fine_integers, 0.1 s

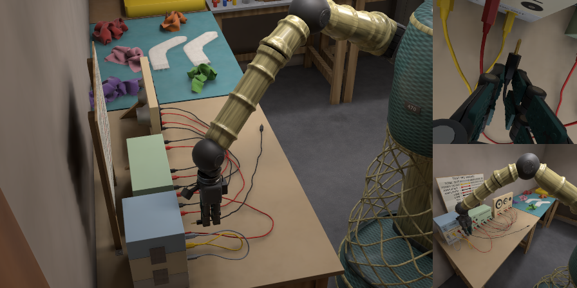R 928 -123 109, 1 -1 -100, -41 -91 1, 13. Base. Camera 1555 804 1193, -47 -66 -59, -80 60 -3
92764,-12318,10877,30618,-6620,168,1280,0,0,0

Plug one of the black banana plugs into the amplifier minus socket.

93717,-12786,10841,30566,-6700,255,0,8,0,2
